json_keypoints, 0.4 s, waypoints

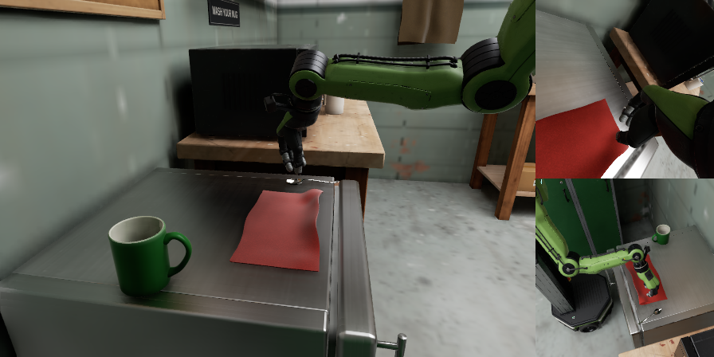R 473 -455 83, -15 2 -99, 48 -87 -9, 18, tips 15 30 124, 21 63 125, 4 63 125, -13 64 122. Camera 389 282 354, 18 -91 -37, -98 -19 -2
{"arm": {"points": [491.1, -458.0, 202.0, 463.8, -438.9, 85.2, 482.1, -472.0, 81.7], "thumb": [14.8, 30.3, 124.3], "index": [21.3, 63.5, 125.5], "middle": [4.3, 63.2, 124.9], "ring": [-12.7, 64.0, 121.6]}}

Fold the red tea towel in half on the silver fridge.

{"arm": {"points": [450.4, -434.7, 190.9, 430.7, -420.2, 71.9, 452.0, -451.8, 70.6], "thumb": [14.7, 30.4, 124.3], "index": [21.3, 63.8, 125.4], "middle": [4.3, 63.5, 124.9], "ring": [-12.8, 63.9, 121.4]}}
